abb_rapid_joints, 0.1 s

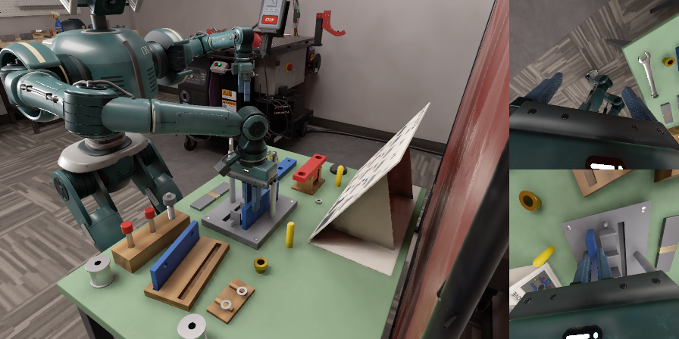R joints 92 11 -103 64 -83 79 -37, 555 -43 74, 1 0 -100, -100 0 -1, 12. L joints 94 117 -78 136 -80 102 -114, 211 430 181, 0 0 -100, 71 -71 0, 110. Torso joints 353. Base. Camera 897 -572 522, -47 74 -49, 84 54 1
T_ROB_R: MoveAbsJ [91.9,10.6,-102.8,64.1,-83.0,79.1,-37.4], vmax, fine, tool0;
T_ROB_R: g_MoveTo 11.8;
T_ROB_L: MoveAbsJ [94.3,116.6,-78.3,136.3,-79.9,101.8,-114.3], vmax, fine, tool0;
T_ROB_L: g_MoveTo 110.0;
Set_torso [353.4];
Set_base [0.0,0.0,0.0];

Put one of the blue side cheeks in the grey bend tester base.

T_ROB_R: MoveAbsJ [91.8,10.7,-102.7,64.0,-82.7,79.3,-37.6], vmax, fine, tool0;
T_ROB_R: g_MoveTo 0.0;
T_ROB_L: MoveAbsJ [94.3,116.6,-78.3,136.4,-79.9,101.8,-114.3], vmax, fine, tool0;
Set_base [-0.1,0.0,0.0];
